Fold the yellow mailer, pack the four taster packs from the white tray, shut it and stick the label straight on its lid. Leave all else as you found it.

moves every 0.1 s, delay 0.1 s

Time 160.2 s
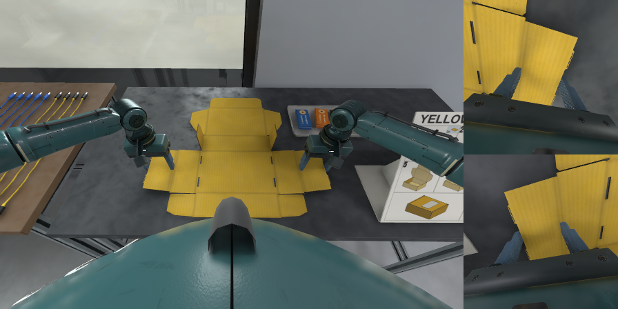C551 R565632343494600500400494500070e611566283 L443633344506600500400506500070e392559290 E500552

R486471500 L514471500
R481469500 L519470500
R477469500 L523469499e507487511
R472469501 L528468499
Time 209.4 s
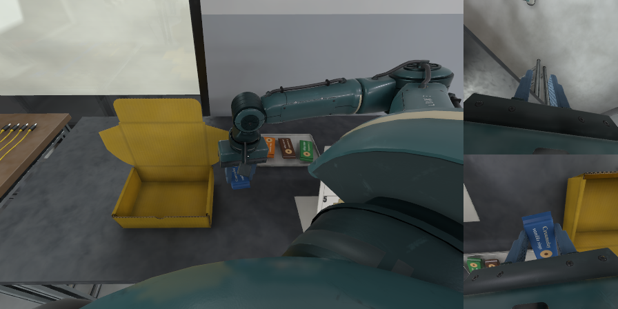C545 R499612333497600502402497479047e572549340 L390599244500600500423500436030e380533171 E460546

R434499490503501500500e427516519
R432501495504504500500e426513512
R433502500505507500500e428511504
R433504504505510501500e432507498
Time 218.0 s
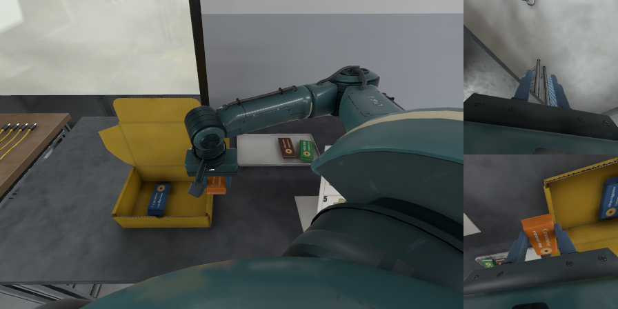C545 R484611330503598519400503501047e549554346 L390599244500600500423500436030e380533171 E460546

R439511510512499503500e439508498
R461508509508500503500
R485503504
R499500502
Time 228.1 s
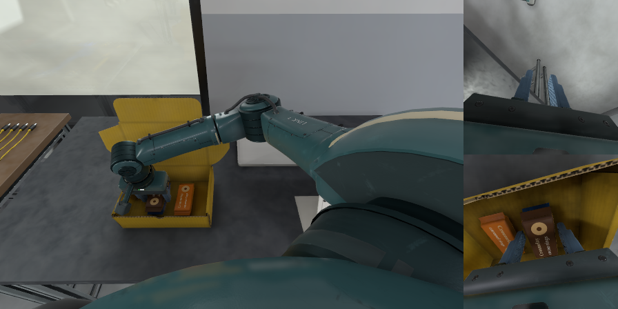C545 R444632335500599516400500500060e517563340 L390599244500600500423500436030e380533171 E460546

R499462500
R503462500500499500500e506480508
R524465504500493502500e529478514
R546471508501486504500
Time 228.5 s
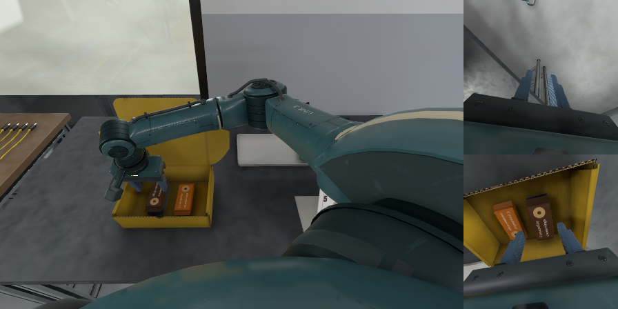C545 R448617335498599516400499496060e522555344 L390599244500600500423500436030e380533171 E460546

R560476510501484505500
R563480510501486503500
R564484511502490502500
R564487512502493501500
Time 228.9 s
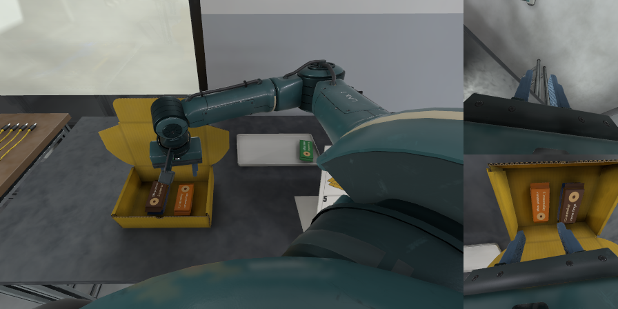C545 R473608339489598517403494477060e552549346 L390599244500600500423500436030e380533171 E460546

R566490514502496500500
R566492517
R566495520501502498500
R564497524500506497500
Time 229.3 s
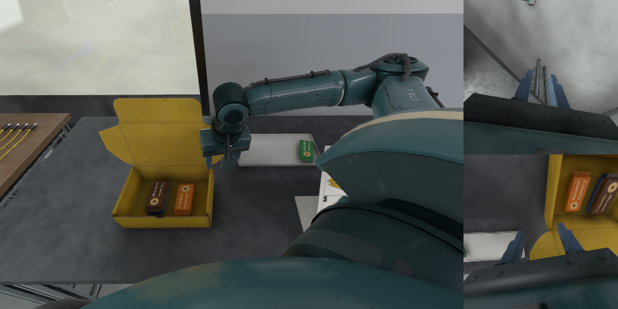C545 R500604346489597519404494474060e581543336 L390599244500600500423500436030e380533171 E460546

R562500528498511497500
R560503532497514497500
R558506534496516497500
R557508536495517497500
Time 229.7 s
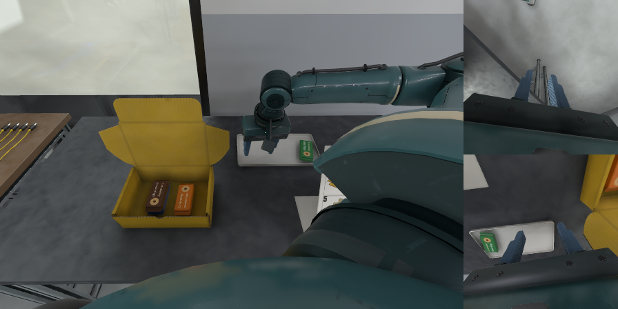C545 R526605359496599517400498492060e597538324 L390599244500600500423500436030e380533171 E460546

R556511536495516497500
R556512536496515498500
R557513536498514499500
R558513535500512499500e508499491
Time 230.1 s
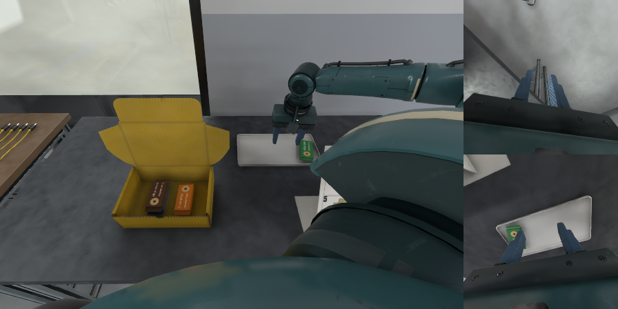C545 R549610374501599511401500514060e602536318 L390599244500600500423500436030e380533171 E460546

R559513533502509499500e506500493
R555511529503507499500e506500494
R535506518503504500500
hold
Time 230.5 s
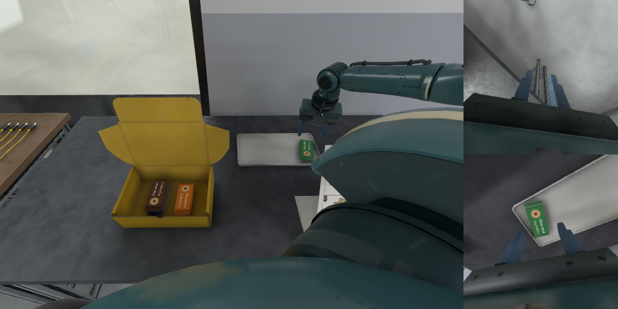C545 R570614385503599513403500525060e603536316 L390599244500600500423500436030e380533171 E460546

R501500500
hold
hold
hold
R499523501
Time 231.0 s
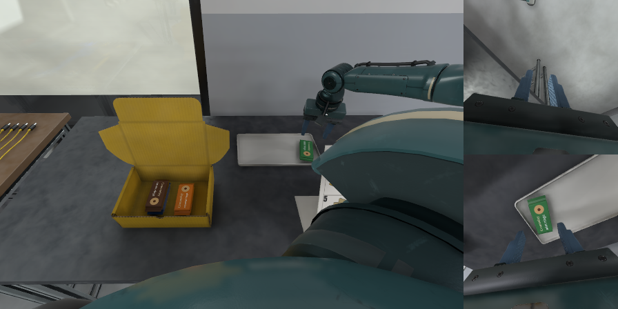C545 R570614385503599514403500525060e604535316 L390599244500600500423500436030e380533171 E460546

R500545501500499500500
R500551501
R500541500500499500500
R500529499
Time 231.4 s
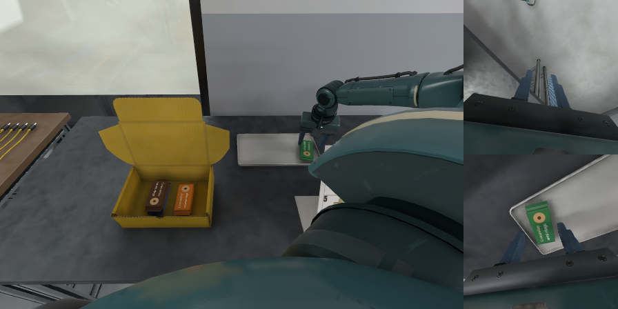C545 R570631386503599513403500524060e599539321 L390599244500600500423500436030e380533171 E460546

R500520500
R500512500
R500505500500500499477
R500501500
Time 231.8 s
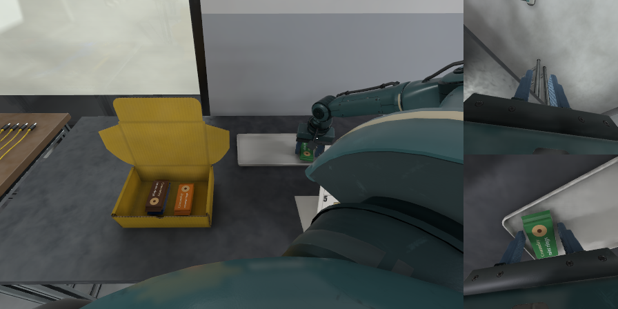C545 R570638385503599513403500524059e597540323 L390599244500600500423500436030e380533171 E460546

hold
R500500500
R500497500
R500484500
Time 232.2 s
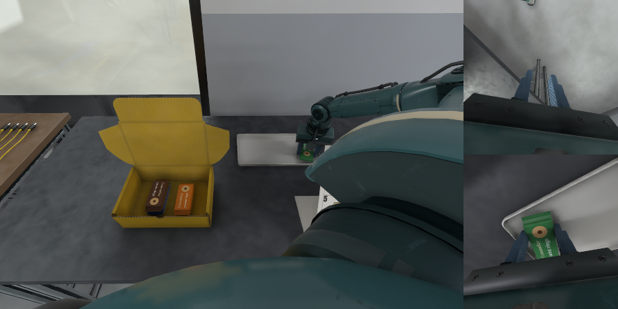C545 R570638386504599513403501523047e597540323 L390599244500600500423500436030e380533171 E460546

R497470498
R480463487499502501500
R461464475498504502500
R451469466497503501500
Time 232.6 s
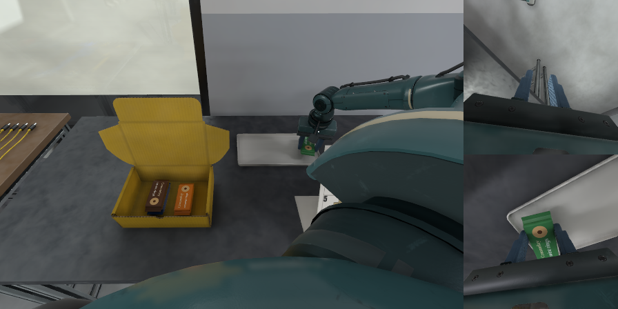C545 R565626382503599513403500525047e601537319 L390599244500600500423500436030e380533171 E460546

R450474462497500499500
R448481458497496498500
R447487456497493498500
R448491455497491498500
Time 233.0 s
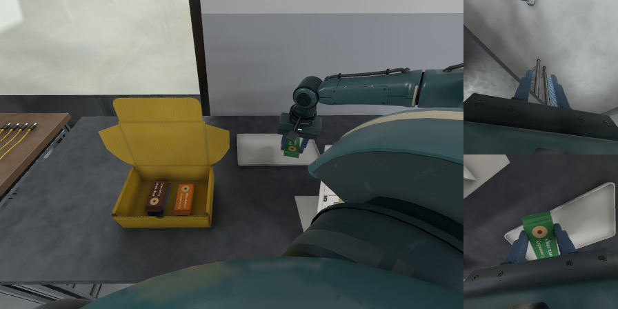C545 R544616366504599510403502523047e600537321 L390599244500600500423500436030e380533171 E460546

R449492455498489498500
R449494455498488499500e475510525
R448495456498488500500e469509527
R445495458498489501500e460510530
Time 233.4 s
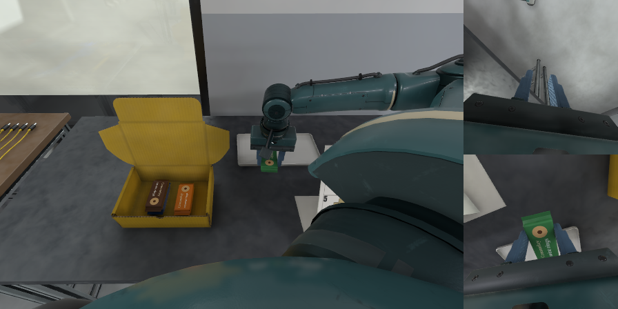C545 R523613347506600508400505508047e589542330 L390599244500600500423500436030e380533171 E460546

R444497461498490501500e451512531
R440498468498492502500
R436498475499494502500
R434499486502497503500
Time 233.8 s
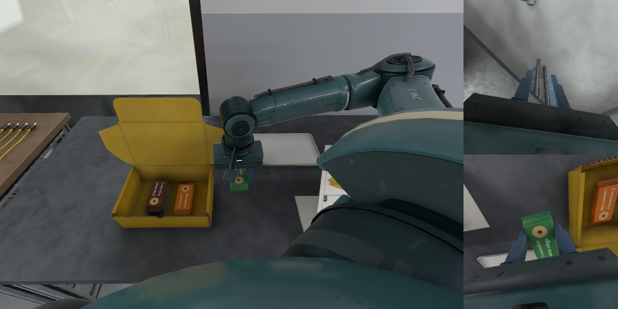C545 R498612333503600506400503494047e566547343 L390599244500600500423500436030e380533171 E460546

R433502495504501503500
R433506504505504502500
R437508509505506502500
R459506507504505502500
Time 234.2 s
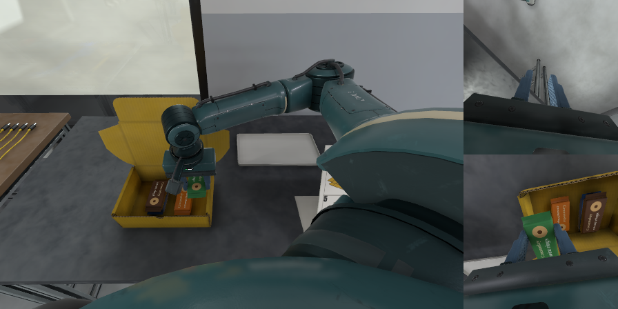C545 R471613331501599511400502497047e539552347 L390599244500600500423500436030e380533171 E460546

R485503503
hold
hold
hold
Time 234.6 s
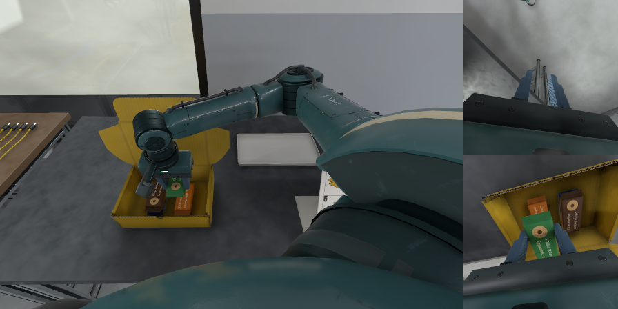C545 R463614332500599514400500500047e535553346 L390599244500600500423500436030e380533171 E460546

R500500501
hold
R500499502
hold
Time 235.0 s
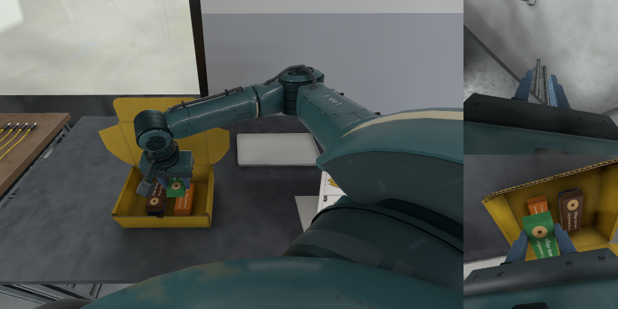C545 R464614332500599514400500500047e535552346 L390599244500600500423500436030e380533171 E460546

hold
hold
R501515500e499503499
R501531500
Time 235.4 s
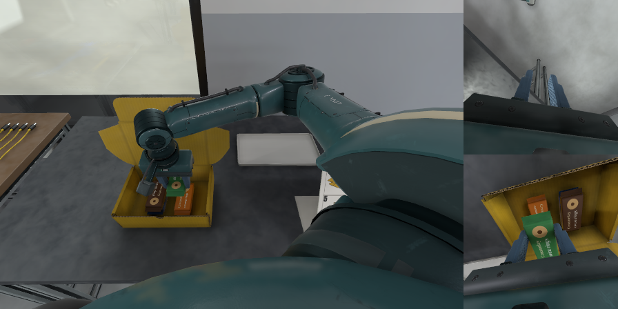C545 R463614333500599514400500500047e535553346 L390599244500600500423500436030e380533171 E460546

R501539501500499500500
R500537501
R500529501
R500521500
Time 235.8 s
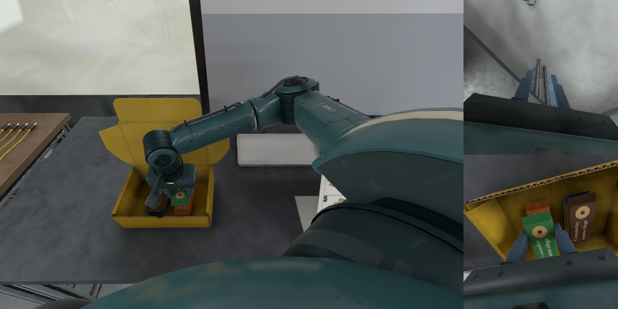C545 R464630333500599514400500499047e535560344 L390599244500600500423500436030e380533171 E460546

R500512500
R500505500500500500514
R500503500500500500513
hold
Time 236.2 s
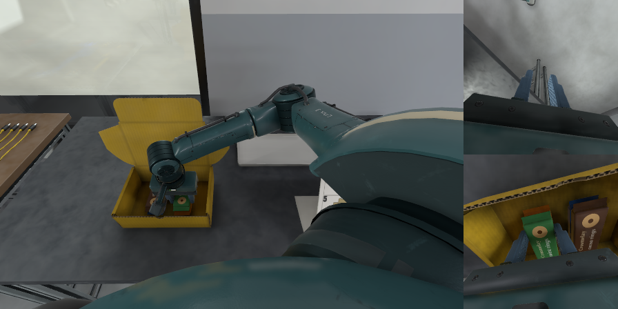C545 R464634333500599514400500499056e534561344 L390599244500600500423500436030e380533171 E460546

hold
R500497500 L500498503501502500510
R500484500 L500491518504513500500
R500470500e502483505 L500482535507525500500
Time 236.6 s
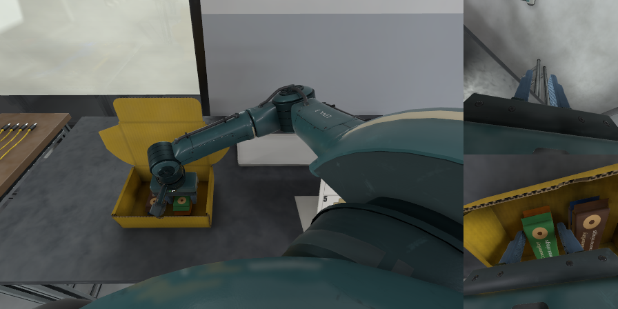C545 R464634333500599514400500499060e535560344 L390598245500600501422501438036e379532172 E460546

R500462500 L500477545508531501500
R500463499499498500460 L500476547509532501500
R500468497499486501500 L501476546510532502500
R499474494499473501500 L501475547510532502500
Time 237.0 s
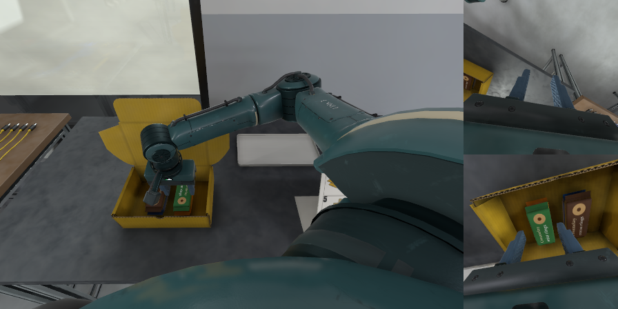C545 R464619333499599514400500496050e537553346 L390589263502599513403505477040e377529184 E460546

R500479491498466502500 L501475548511532503500e498489529
R500482490498465503500 L501475548511532504500
R501485489498465503500 L502474547512531505500
R501488488499465503500e511492501 L503474547512531505500
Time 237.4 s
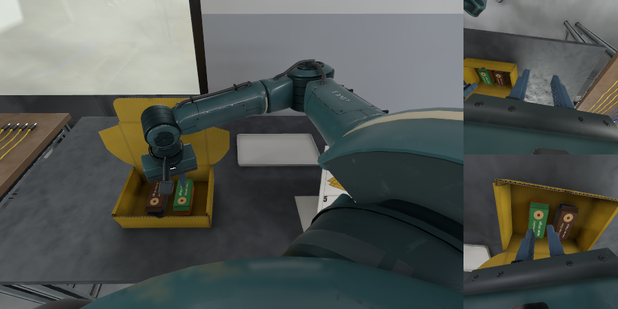C545 R464610329490599509413496451020e541549347 L390579283506597525403500524040e376525196 E460546

R501490488499465504500e513492501 L502474549513531505500
R501491488499465505500e512494500 L502474549514531506500
R502493487499466505500e513496500 L503474548514529507500
R502492486499466506500 L503474544514527507500
